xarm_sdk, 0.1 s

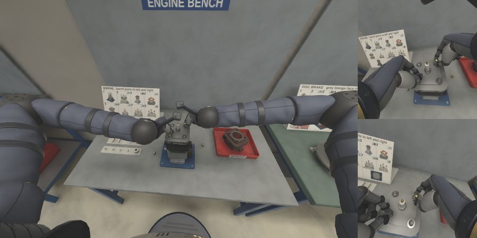R 532 7 261, 6 41 -91, 99 -16 0, 2, tips 9 35 123, 17 59 125, 7 45 63, -10 42 56, -22 42 51. L 470 71 266, 16 -39 -91, -94 -35 -1, 0, tips 24 -50 120, 17 -55 124, 7 -43 73, -10 -40 64, -21 -39 58. Base. Head 5 46. Camera 131 5 709, 70 6 -72, 8 -100 0
right.set_servo_cartesian([531.6, 6.6, 261.5, -179.8, -24.4, 80.6])
right.set_gripper_position(15)
right.move_thumb(9.4, 35.0, 122.9)
right.move_index(17.2, 58.8, 125.1)
right.move_middle(6.8, 44.8, 63.1)
right.move_ring(-10.4, 42.0, 56.1)
right.move_little(-21.8, 41.5, 51.0)
left.set_servo_cartesian([469.9, 71.0, 266.0, -179.1, -24.6, -69.8])
left.set_gripper_position(0)
left.move_thumb(23.7, -49.9, 120.2)
left.move_index(17.0, -55.4, 124.2)
left.move_middle(6.5, -43.5, 72.5)
left.move_ring(-10.0, -40.1, 64.2)
left.move_little(-21.2, -39.5, 58.3)
base.move(0.0, 0.0, 0.0)
head.move(4.8, 45.7)

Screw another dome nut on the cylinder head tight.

right.set_servo_cartesian([532.3, 5.5, 260.9, -179.9, -24.1, 80.4])
right.set_gripper_position(0)
right.move_thumb(17.4, 55.0, 115.9)
right.move_index(19.2, 38.8, 117.1)
right.move_middle(6.8, 45.5, 62.3)
right.move_ring(-10.6, 42.1, 55.7)
right.move_little(-21.4, 41.5, 51.0)
left.set_servo_cartesian([466.1, 75.2, 263.4, -179.6, -24.3, -69.4])
left.move_thumb(16.7, -49.9, 120.2)
left.move_index(18.0, -47.4, 121.2)
left.move_middle(6.2, -43.2, 72.2)
left.move_ring(-9.8, -40.7, 64.1)
left.move_little(-21.0, -39.5, 58.1)
